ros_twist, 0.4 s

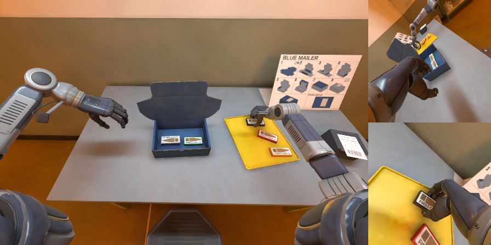R 600 -387 21, 0 0 -100, 100 -1 0, 38, tips 16 19 124, 21 72 125, 4 72 125, -12 72 121, -28 68 109. L 438 268 203, 0 -14 -99, -2 99 -14, 51, tips 15 -14 124, 21 -80 125, 4 -81 125, -12 -81 122, -28 -83 109. Base. Head 0 53. Camera 108 0 656, 60 0 -80, 0 -100 0

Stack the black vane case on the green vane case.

right_twist: {linear: {x: 0.000, y: 0.000, z: 0.047}, angular: {x: 0.00, y: 0.00, z: 0.00}}
right_gripper: {position: 0.023}
right_thumb: {thumb_x: 0.000, thumb_y: 0.000, thumb_z: 0.000}
right_index: {index_x: 0.000, index_y: 0.000, index_z: 0.000}
right_middle: {middle_x: 0.000, middle_y: 0.000, middle_z: 0.000}
right_ring: {ring_x: 0.000, ring_y: 0.000, ring_z: 0.000}
right_little: {little_x: 0.000, little_y: 0.000, little_z: 0.000}
left_twist: {linear: {x: 0.000, y: 0.000, z: 0.000}, angular: {x: 0.00, y: 0.00, z: 0.00}}
left_gripper: {position: 0.052}
left_thumb: {thumb_x: 0.000, thumb_y: 0.000, thumb_z: 0.000}
left_index: {index_x: 0.000, index_y: 0.000, index_z: 0.000}
left_middle: {middle_x: 0.000, middle_y: 0.000, middle_z: 0.000}
left_ring: {ring_x: 0.000, ring_y: 0.000, ring_z: 0.000}
left_little: {little_x: 0.000, little_y: 0.000, little_z: 0.000}
cmd_vel: {linear: {x: 0.000, y: 0.000}, angular: {z: 0.000}}
head: {pan: 0.00, tilt: 0.00}
